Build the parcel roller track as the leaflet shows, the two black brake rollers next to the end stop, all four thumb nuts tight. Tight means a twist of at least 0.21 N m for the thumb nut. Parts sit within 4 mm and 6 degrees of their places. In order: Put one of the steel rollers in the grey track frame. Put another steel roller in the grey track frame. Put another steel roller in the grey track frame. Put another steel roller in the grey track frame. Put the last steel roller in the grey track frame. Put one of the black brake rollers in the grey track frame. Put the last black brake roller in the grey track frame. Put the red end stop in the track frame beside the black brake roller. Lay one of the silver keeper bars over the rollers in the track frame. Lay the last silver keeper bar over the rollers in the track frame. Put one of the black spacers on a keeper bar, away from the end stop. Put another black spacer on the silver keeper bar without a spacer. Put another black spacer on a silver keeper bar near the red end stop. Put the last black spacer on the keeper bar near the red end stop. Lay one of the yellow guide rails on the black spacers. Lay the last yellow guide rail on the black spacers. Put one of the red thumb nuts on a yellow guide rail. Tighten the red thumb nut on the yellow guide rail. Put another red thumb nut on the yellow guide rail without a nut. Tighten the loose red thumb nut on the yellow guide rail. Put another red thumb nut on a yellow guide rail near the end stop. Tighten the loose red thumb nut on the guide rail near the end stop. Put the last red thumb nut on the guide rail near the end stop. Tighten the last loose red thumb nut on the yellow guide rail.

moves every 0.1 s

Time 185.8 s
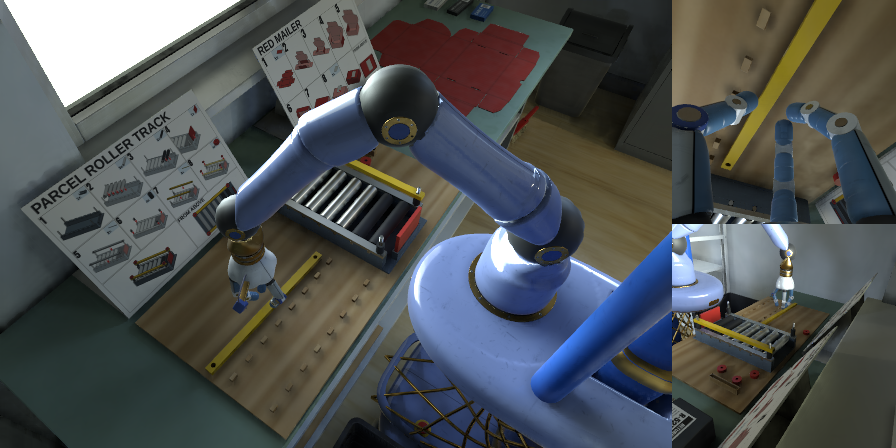C552 R458711364500600500419500559023t500464647i510505647m490506647e516591362

R499496497
R497494494499501500500
R496499492
R496504492500502500500
R497504494
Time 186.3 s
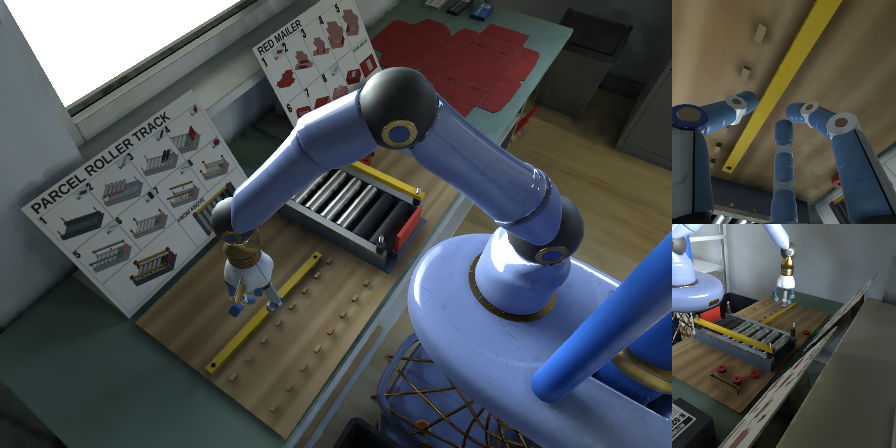C552 R457711361500600500421500561023t500464647i510505647m490506647e516592360

hold
hold
hold
R504503497497500496500
R508507495494500492500
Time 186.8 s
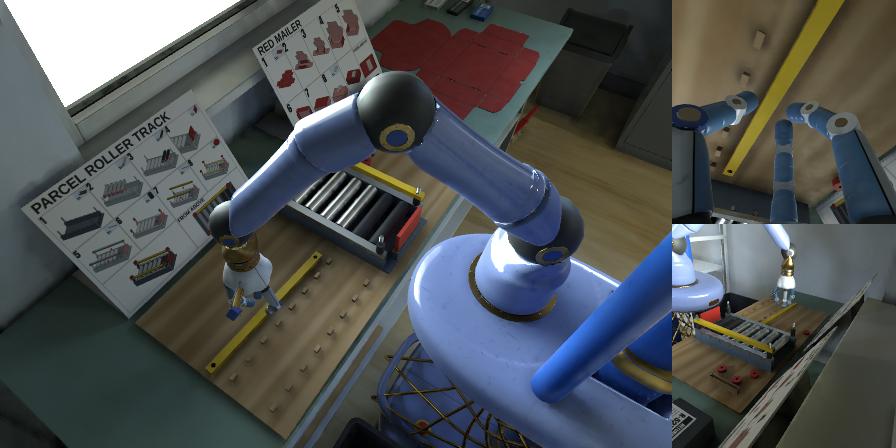C552 R457712360502600498421503561023t500464647i510505647m490506647e515593360

R510510494492500490500
R511510492492500490500
R510511492492500490500
R509512493492500490500
R506513496
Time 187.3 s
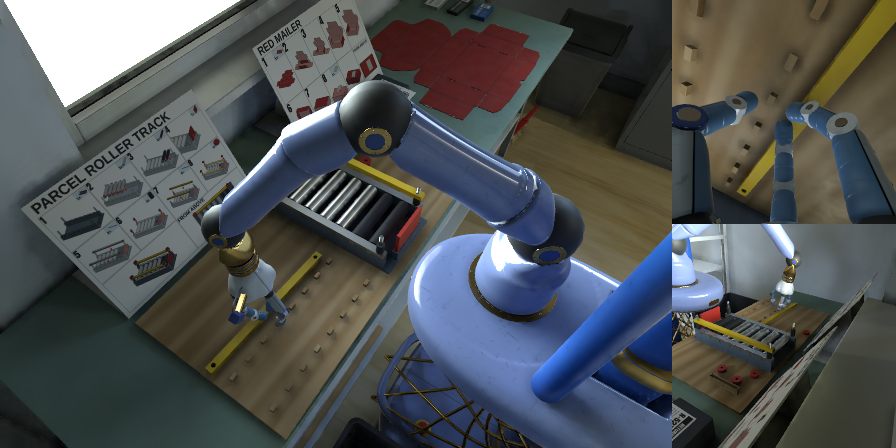C552 R463717356520597485423525559023t500464647i510506647m490506647e510601366

R503512499498500498500
R498508502
R495503504
R493501506i501502500m499502500
R494499505i501502501
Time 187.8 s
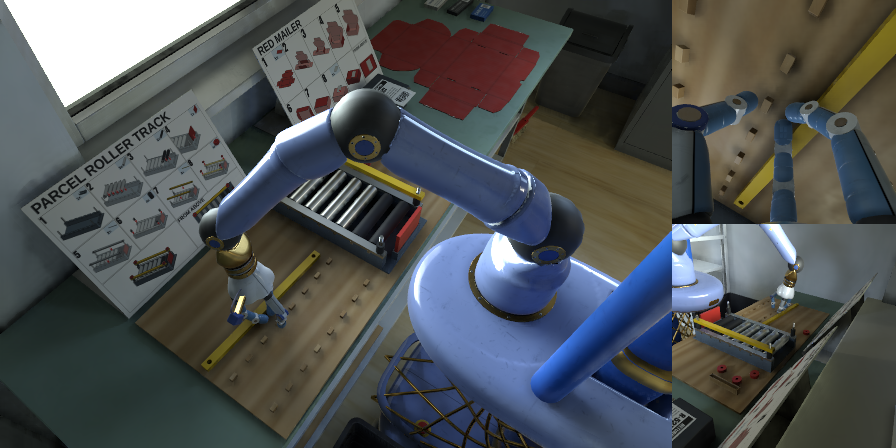C552 R462721357522596483424528559022t500464647i510505646m491505646e507604368

R495496504502500502500m498504501
R496492503503500504500m498504501
R495493504505500506500
R493496506506500508500i500499499m499500500
R492498506507500509500m501498500
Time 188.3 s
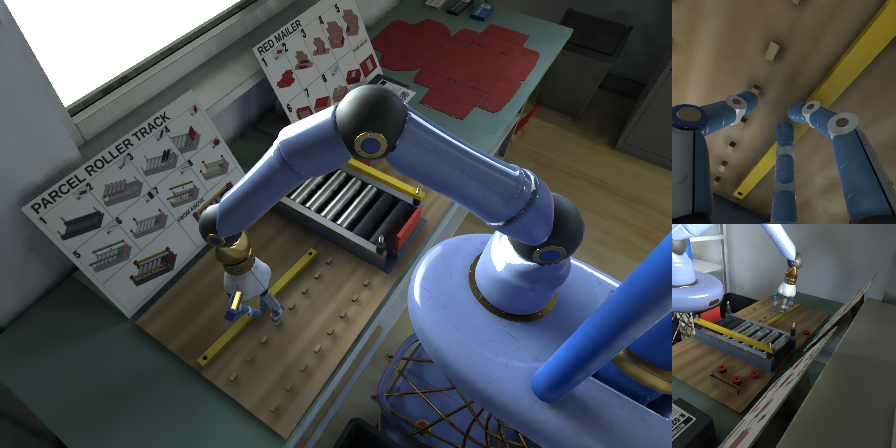C552 R459718359514598489422517560025t500464647i511506647m489507647e509601365

R492498506507500509500m501497500
R492498506506500508500m502498500
R493498505506500508500m501500500
R496499503
hold
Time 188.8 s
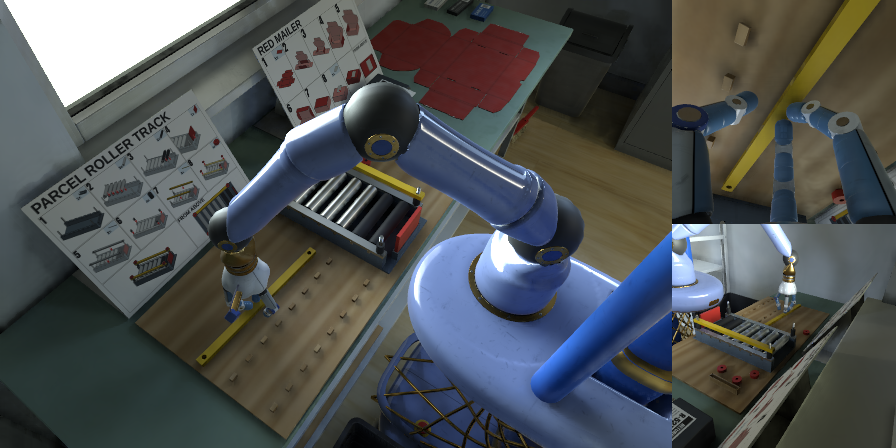C552 R455718362500600499421501561023t500464647i510506646m490505647e512597361

hold
hold
R500491501
R501483502500501500500
R503483504500504500500
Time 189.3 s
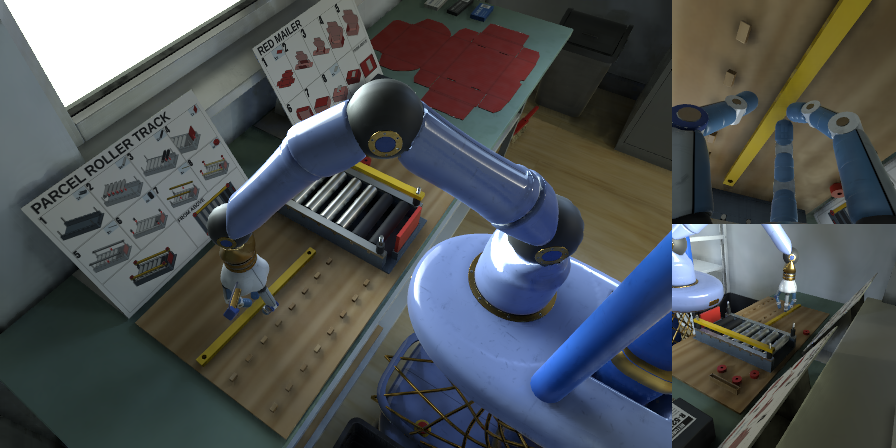C552 R455714363500600500421500562023t500464647i510506646m490506647e513595361

R504488505500506500500
R502494504
hold
hold
hold
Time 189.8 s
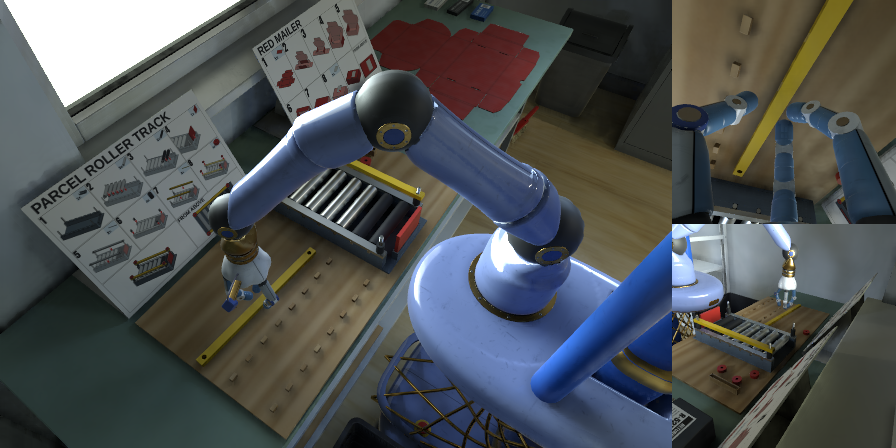C552 R456711364500600499425500566023t500464647i510506646m490506647e515593361

R505503496497500496500
R510507492494499492500
R512510491492498491500
R512510491492498490500
R512511491492499490500
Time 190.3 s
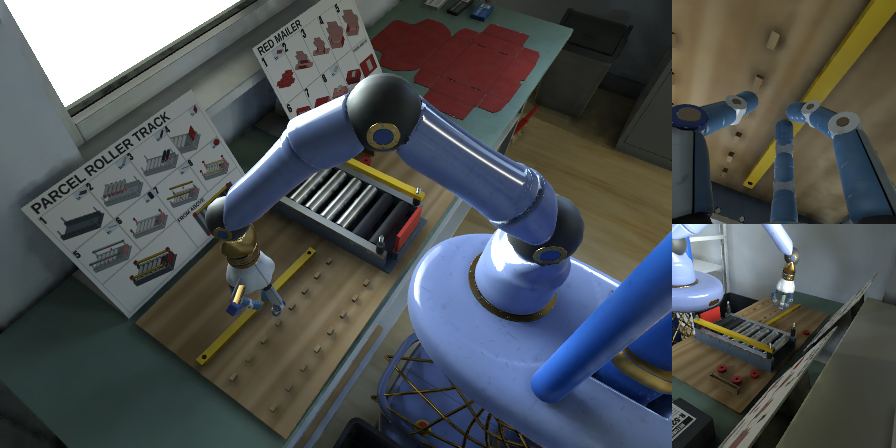C552 R461715360513599490424516563023t500464647i510506646m490506647e512597365

R510511491492499491500
R507512494494499494500
R503513499
R497508503
R493502505
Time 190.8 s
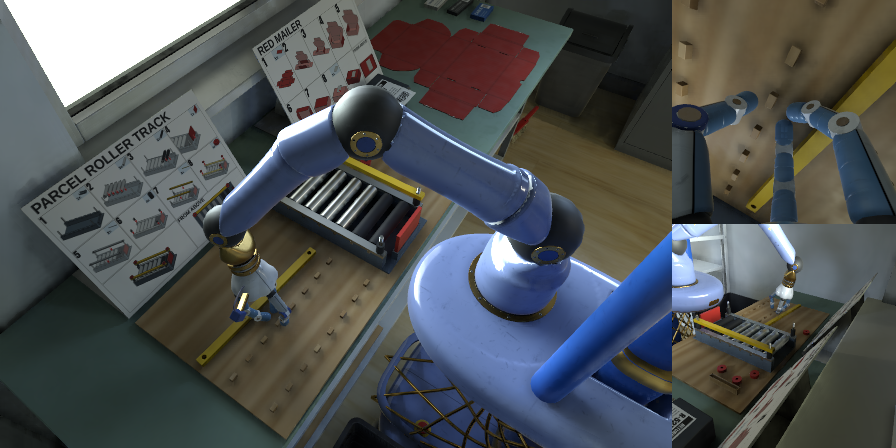C552 R463721358522596482425528560023t500464647i510506646m490506647e508604368

R494496505502500502500
R496492504504500505500
R495493504505500507500
R493496505506500508500
R491498506507500508500
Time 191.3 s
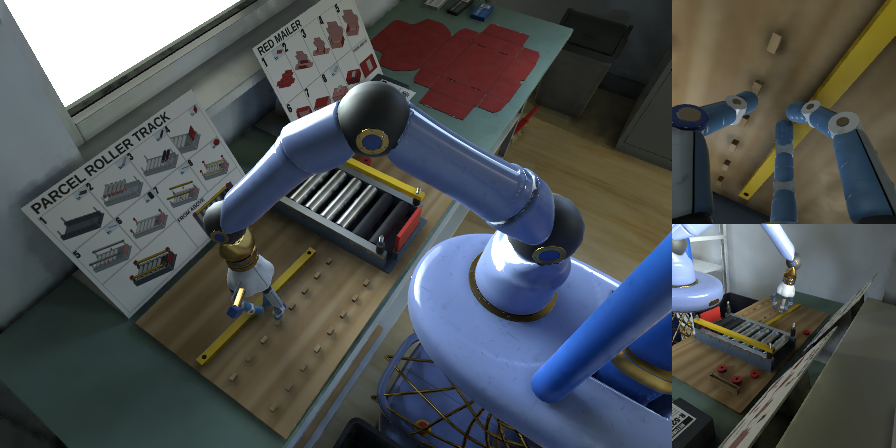C552 R460718361513599489423517562023t500464647i510506646m490506647e510600366

R492498507507500508500
R493498506507500508500
R493498505506500508500m499500500
R496499503504499505500
hold
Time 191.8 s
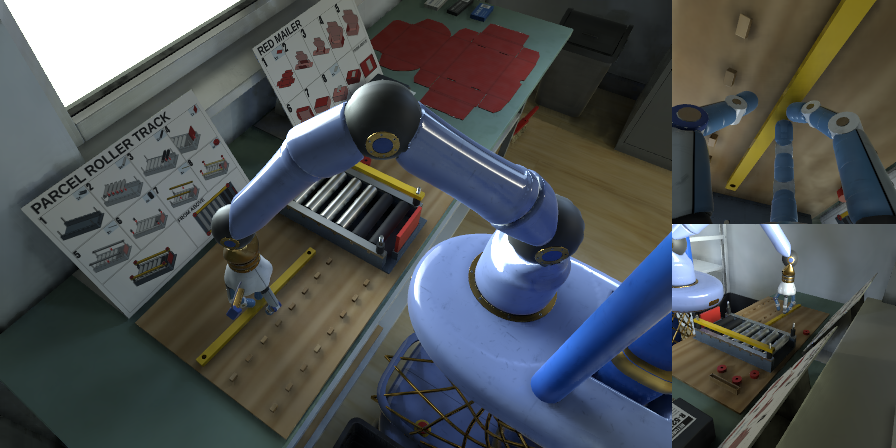C552 R456718364500600499422501563023t500464647i510506646m490506647e512597362

hold
R500499500
R500500501
R498504507
R497507512
R497509509
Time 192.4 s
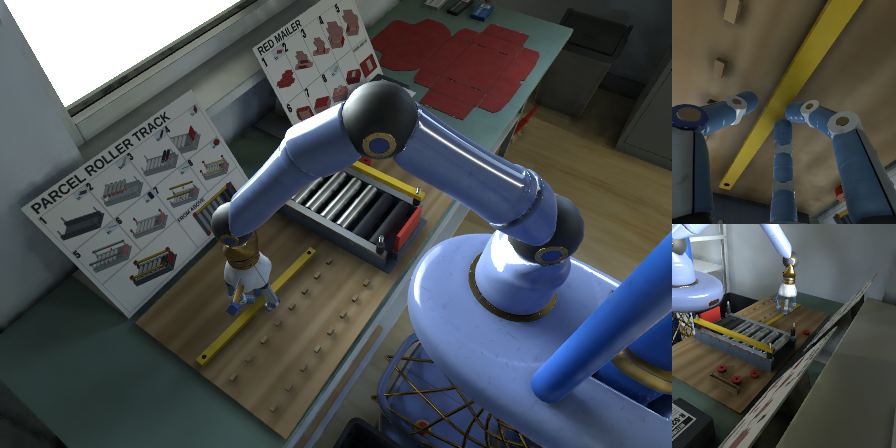C552 R455719367500600500422500563022t500464647i510505646m491505646e511598363

R499510504i500502501m499502501
R500506501
hold
R501500500
Ri499500500
Ri499499501
hold
R500501500
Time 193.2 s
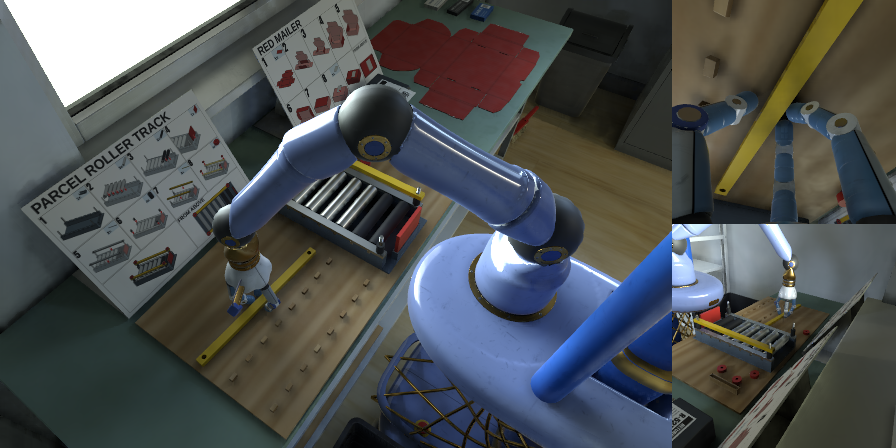C552 R454721368500600500422500563023t500464647i509506647m490506647e510599363

Ri501499500
Ri502499500
Ri503499500
Ri504500500
hold
Rt500505500i496499500m504497500
Ri496499500
Rt500505500
Rt500505500i496498500m504497500
